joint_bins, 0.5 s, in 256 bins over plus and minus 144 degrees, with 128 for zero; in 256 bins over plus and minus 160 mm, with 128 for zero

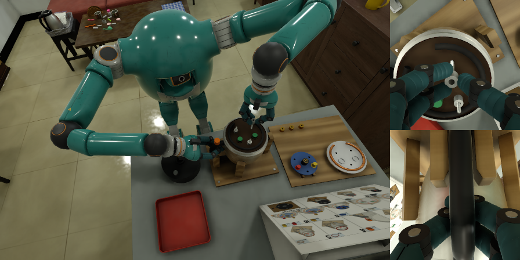R joints 101 54 -70 107 107 -34 -116, 484 98 131, 1 84 -54, -100 1 0, 0, tips 0 14 137, 12 -1 141, -12 -4 141. L joints 147 80 -99 108 -61 91 108, 460 221 240, -1 0 -100, 61 79 -1, 4, tips 0 11 145, 12 -10 146, -12 -10 147. Torso joints 376. Base. Camera 798 20 784, -54 1 -84, 19 97 -11

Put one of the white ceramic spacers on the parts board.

128 128 128 128 128 128 128 0 128 129 128 128 128 128 128 128 128 127 136 129 127 126 133 103 0 128 128 128 128 128 128 128 128 128 128 128 128 128
